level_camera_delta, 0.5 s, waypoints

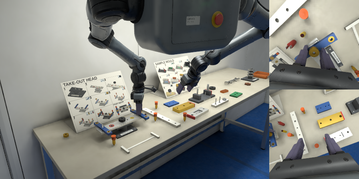R 281 423 1179, -24 85 47, 89 0 45, 66. L 13 532 1135, 1 100 0, -14 0 -99, 39. Base. Camera 618, -1 33 94, 100 3 0

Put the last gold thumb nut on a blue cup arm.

R501499499 L460450490499455499507 B500501500
